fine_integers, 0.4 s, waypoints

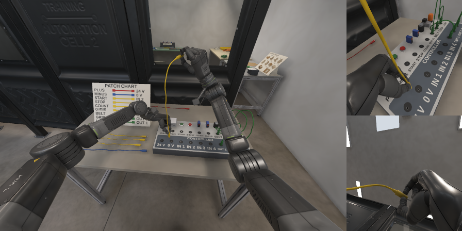R 638 -30 1295, 64 70 32, -52 9 85, 0, tips 19 35 106, 19 56 108, 6 45 63, -10 43 56, -22 42 51. L 582 26 905, -29 -33 -90, -76 65 1, 0, tips 14 -37 125, 16 -53 126, 6 -44 65, -10 -41 58, -21 -39 53. Base. Head 0 34. Camera 108 0 1383, 79 0 -61, 0 -100 0
63793,-3043,129498,2046,14248,16442,0,1863,3509,10637,1867,5551,10824,642,4465,6296,-1012,4308,5618,-2198,4157,5134,58175,2606,90535,11397,-24566,2568,0,1440,-3661,12492,1629,-5307,12597,637,-4366,6501,-957,-4079,5769,-2112,-3940,5270,0,0,0,-13,6014

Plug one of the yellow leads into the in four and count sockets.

63842,-3301,129573,2051,14254,16442,0,1982,4914,9937,2212,3979,9731,641,4485,6376,-1038,4273,5580,-2163,4157,5139,58084,2528,90709,11394,-24566,2573,0,1598,-5195,11999,1893,-3833,12049,638,-4472,6263,-1055,-4220,5598,-2128,-4101,5125,-2,9,1,-28,6013
